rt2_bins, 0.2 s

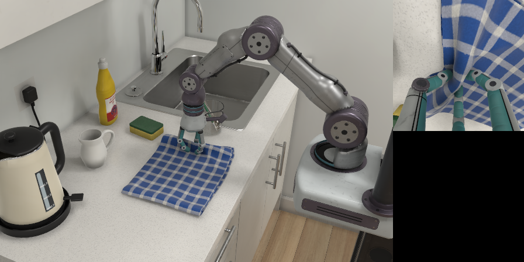R 465 24 21, -1 0 -100, -3 100 0, 20, tips 0 -18 124, 14 8 124, -14 8 123. Camera 38 1003 781, 33 -77 -55, -92 -40 1

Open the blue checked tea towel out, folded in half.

0 128 128 129 128 128 128 215 128 128 128 128 128 128 128 128 128
